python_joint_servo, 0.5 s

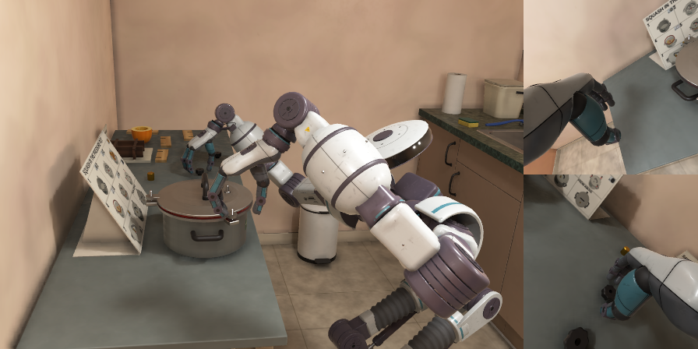R joints 28 65 67 93 74 -103 -22, 472 -829 32, 0 0 -100, 100 0 0, 58, tips 21 19 153, 34 97 155, 9 98 155. L joints 155 44 -68 108 89 -97 50, 701 117 278, 0 0 -100, -97 26 0, 55, tips 21 -20 153, 33 -96 154, 9 -96 154. Torso joints 158. Base. Camera 1144 1121 762, -41 -84 -34, -90 43 4
right.servo_j([0.495, 1.128, 1.177, 1.615, 1.296, -1.805, -0.376])
right.gripper.move(0.058)
right.move_thumb(0.021, 0.019, 0.153)
right.move_index(0.034, 0.097, 0.155)
right.move_middle(0.009, 0.098, 0.155)
left.servo_j([2.704, 0.774, -1.179, 1.879, 1.549, -1.697, 0.864])
left.gripper.move(0.055)
left.move_thumb(0.021, -0.020, 0.153)
left.move_index(0.033, -0.096, 0.154)
left.move_middle(0.009, -0.096, 0.154)
torso.move(0.158)
base.move(0.000, 0.000, 0.000)

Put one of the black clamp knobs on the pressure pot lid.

right.servo_j([0.494, 1.121, 1.175, 1.618, 1.294, -1.802, -0.379])
right.gripper.move(0.049)
right.move_thumb(0.021, 0.026, 0.153)
right.move_index(0.034, 0.091, 0.155)
right.move_middle(0.009, 0.093, 0.155)
left.gripper.move(0.056)
